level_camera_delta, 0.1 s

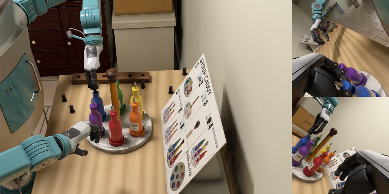R -194 833 790, 24 91 33, 55 -41 73, 30, tips 15 24 124, 24 69 125, 6 69 125. L -211 842 1093, 4 100 -4, -6 4 100, 16, tips 15 -28 124, 24 -60 125, 6 -59 124. Base. Camera 1026, -2 64 77, 100 4 0

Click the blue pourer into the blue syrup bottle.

R500500500t500500500i500499500m500499500 L500501500501500500485t502483496i498510497m500508496 B500500500
